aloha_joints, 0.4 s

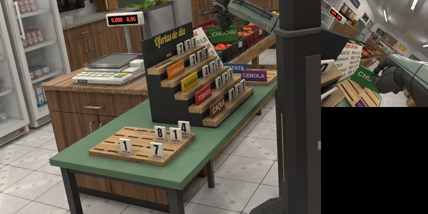R joints -62 -13 132 -59 -97 59, 401 188 1066, 36 -13 -92, 88 -28 38, 0, tips 25 70 139, 29 90 152, 7 41 110, -13 45 71. Torso joints 787. Base. Camera -1482 641 1391, 95 -6 -32, -10 -99 -13
[-1.084, -0.220, 2.308, -1.029, -1.694, 1.032, 0.00, 0.025, 0.070, 0.139, 0.029, 0.090, 0.152, 0.007, 0.041, 0.110, -0.013, 0.045, 0.071, 0.787, 0.000, 0.000, 0.000]

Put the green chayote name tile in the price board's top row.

[-1.250, -0.230, 2.388, -1.005, -1.693, 0.954, 0.00, 0.023, 0.075, 0.137, 0.028, 0.084, 0.152, 0.007, 0.041, 0.109, -0.013, 0.046, 0.072, 0.787, 0.000, 0.000, 0.000]
